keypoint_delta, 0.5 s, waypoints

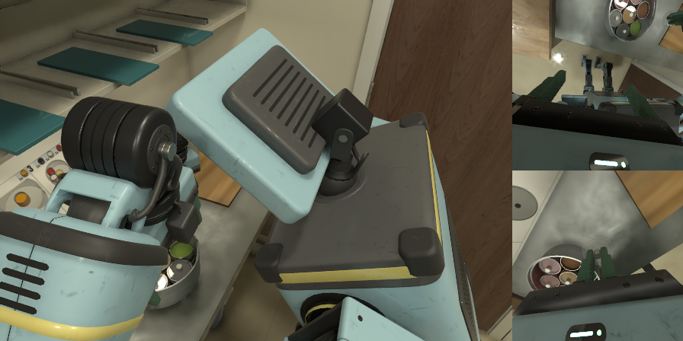R -172 611 646, 1 100 0, 79 -1 61, 13. L -94 376 290, 6 98 20, 32 -21 92, 110. Base. Camera 1582, 2 63 78, 100 -4 0

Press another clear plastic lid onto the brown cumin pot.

R465501424504501504495501496 L500500500500500499500501499 B500500500
